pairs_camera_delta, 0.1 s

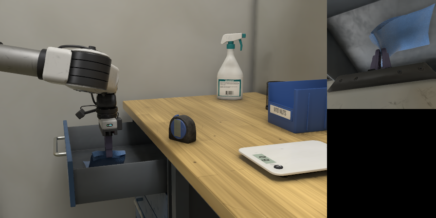R -178 143 1242, 2 98 20, -26 -19 95, 6. Camera 476, -2 -98 -21

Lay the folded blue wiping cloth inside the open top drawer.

position x=+5 y=+22 z=-13 rotation rx=+0.0 ry=-0.1 rz=+0.0 grip=-1
